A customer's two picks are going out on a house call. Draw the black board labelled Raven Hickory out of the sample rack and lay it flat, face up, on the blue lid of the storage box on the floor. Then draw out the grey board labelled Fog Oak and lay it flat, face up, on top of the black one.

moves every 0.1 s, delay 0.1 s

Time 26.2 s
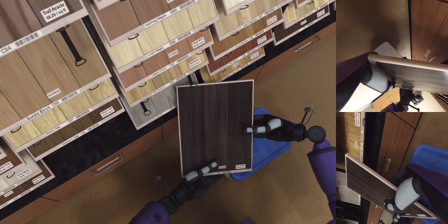C569 R599871369402492484484578561064t526536718i536628720m507625719r479628713l452630691e703857239 L564899329575460554472408471018t518428715i536387716m507380725r479364713l452357691e451810208

R482500499500499501500t500504500i500495500m500495500r500495500l500495500
R484500499t500503500i500495500r500495500l500495500
R486499498500500500500t500504500i500495500m500497500r500495500l500496500
R490498499t500504500
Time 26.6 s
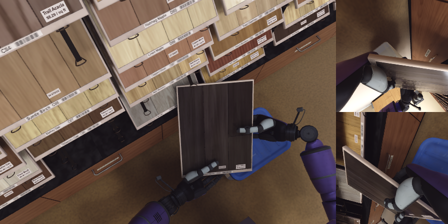C569 R591871369402490482481577560051t526542718i536620719m507619719r479621713l452624691e699858241 L564899329575460553472408471018t518428715i536387716m507380725r479364713l452357691e451810208

R494499500500500500500t500504500i500498500m500499500
Rt500508498i500496499m500497499 Lt513477491m500526491
Rt500501500i501500500m500500501
Rm500501500
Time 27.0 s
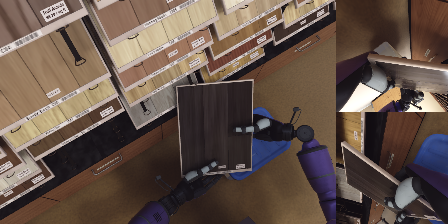C569 R588871369402490482481577560041t527549717i536615719m507616719r479619713l452622691e698858241 L564899329575460553472408471018t518428715i536387716m507380725r479364713l452357691e451810208

Rt500501501i500497500m500496500r500495500l500495500
Rt500504500
Rt500505500i500496500m500495500r500495500l500495500
Rt500504500i500497500m500496500r500495500l500495500
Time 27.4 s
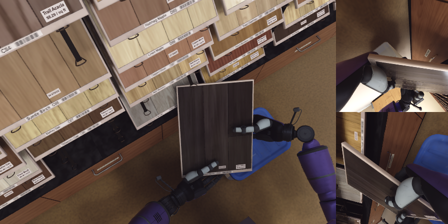C569 R589871369402490482481578560036t527551718i537613719m507613719r479613713l452617691e698858241 L564899329575460554472408471018t518428715i536387716m507380724r479364713l452357691e451810208

Rt500504500i500496500m500496500r500495500l500495500
Rt500504500i500496500m500495500r500495500l500495500
Rt499504500i500496500m500496500r500495500l500495500
Rt499504500i500496500m500495500r500495500l500495500
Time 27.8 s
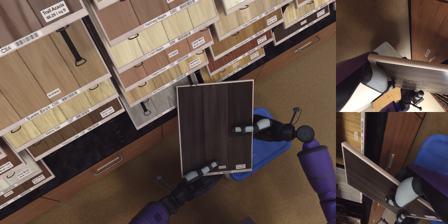C569 R589871369402490482481578560025t527556718i537608719m507607719r479607713l451610691e698858241 L564899329575460554472408471018t518428715i536387716m507380724r479364713l452357691e451810208

Rt500504500i500496500m500495500r500495500l500495500
Rt500504500i500496500m500495500r500495500l501495500
Rt500504500i500496500m500495500r500495500l501495500
R500498499t500504500i500496500m500501500r500499500l500495500
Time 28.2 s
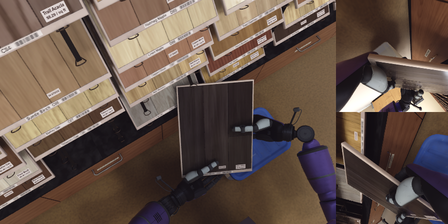C569 R589871369402490482481578560015t526561718i537603719m507602720r479601713l452604691e698858241 L564899329575460553472408471018t518428715i536387716m507380724r479364713l452357691e451810208

Rt500501500i500496500l500495500
Rt500504499i500498500m500497499r500498499l500498500
Rt501515495i499493497m500493498r500497499
Rt502526491i499487495m500491497r500496498
Rt503529489i499485494m501491496r500495498
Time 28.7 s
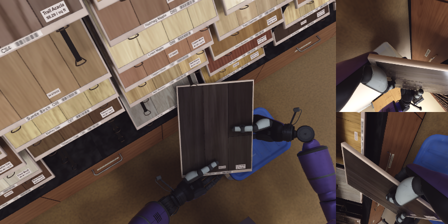C569 R589871369402490482481577560011t526564717i537601719m507601719r478600713l452600691e698858241 L564899329575460553472408471018t518428715i536387716m507380724r479364713l452357691e451810208

Rt503528490
hold
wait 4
R500497499
hold
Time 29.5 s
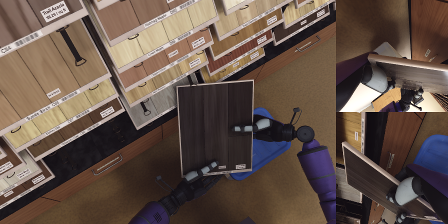C569 R589871369402490482481577561011t526564717i537601719m507601719r478600713l452600691e698858241 L564899329575460553472408471018t518428715i536387716m507381724r479364713l452357691e451810208

hold
R500498499
hold
R500498499499499502500 L501494501
R501497498499498503500 L501493500
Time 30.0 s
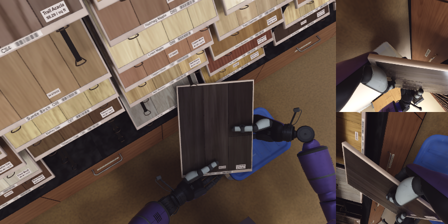C569 R589871369402489482480577560011t526564717i537601719m507601719r478600713l452600691e698858241 L564898329575460553472409471018t518428715i536387716m506381724r479365713l452357691e451810208

R501497497498496505500 L501492498498503496500
R501496495497494507500 L501491496497503496500
R501496493497494508500 L501490494
R502494491497495507500 L502489493497503496500
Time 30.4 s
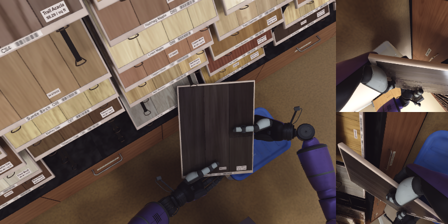C569 R590870367405480475469577556011t526563717i537600719m507601719r478599712l452600691e696858244 L564897326575461553471408473018t518429715i536387716m506381724r478365713l452357691e449809207

R503492488497496505500 L504488490496503496500
R505491484496497504500 L506488487496502496500
R506490480496497505500 L507487484495502496500
R507489478495496506500 L508486483495502496500t513476491m501524491r500504499
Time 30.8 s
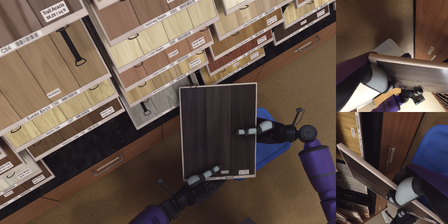C569 R592868361406477476467578553012t527564717i537603719m507602719r478600713l452600691e699858240 L567893320575463554470407478018t518429715i536387716m506381724r478366713l452357691e443806205

R510487477495496506500 L510484481495503496500
R512486474494496506500t501526491i499481494m500488496 L511483478495503496500
R513486472493496507500e502501487 L512482475494503496500
R513486470493496508500 L514482474493504496500
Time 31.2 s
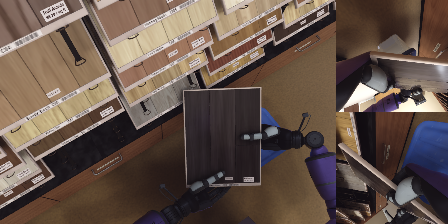C569 R598865352405476480469583547013t527566716i537606720m507605720r478601713l452600691e705857229 L572886310576466556468406486017t520428715i536387716m506382724r478367712l452357691e436803200

R515485470493497508500t501524492i499480494m501485495 L516481475493504496500
R516484469492497509500 L517480475493504496500
R518486471491497510500t502526490m501487495r501495498 L518480477492505496500
R521489474491498510500 L519481480491506496500
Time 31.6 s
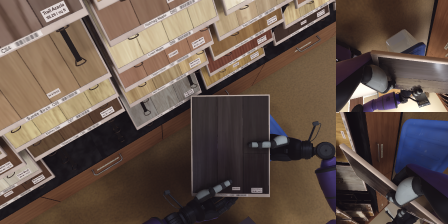C569 R607861342404475488472588539014t528567716i537607721m507606721r478602713l452600691e712855215 L578878298578471556466406499017t520428715i536387716m506382724r478368712l452357691e430798198

R524491476490499511500 L521481483490506496500t509477492r500503500
R525493478490500511500 L522482486490507497500
R525497484491501511500e495501488 L522487493490507498500
R524499491492501512500 L520492500491507499500e534445558
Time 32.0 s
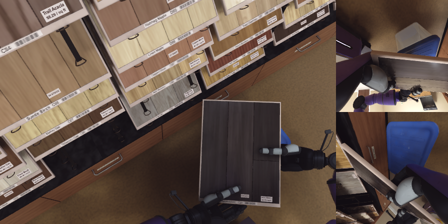C569 R620861335404473499474592528014t529568716i537609721m507607721r478602713l452600691e718851202 L587872292582478553465408515017t520428715i536387716m506382724r478369712l452357691e432783210

R523504498493501512500 L520498508492507499500e543450557
R523508503494502512500 L520501515492507499500e550455555
R523509507494503512500 L519504519492507500500e554461550
R522508509494504511500 L518505521493507501500e554469542
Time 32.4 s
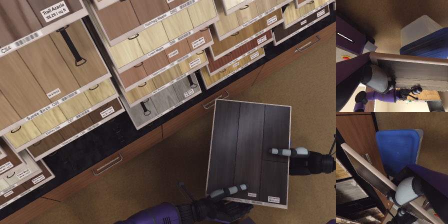C569 R632867337405471510473594519015t529568716i537610721m507608721r478602713l452600691e720849199 L596873296586483547467410529017t520428715i536387716m506382724r478369713l452357691e447766229

R519506509496503511500 L516504520493506502500e547478532
R515505507497503510500 L514504516494505502500e540487524
R509501504498502510500 L511503511495503501500e530495516
R503492502499501510500 L508501508m501523492r500503500e521501510
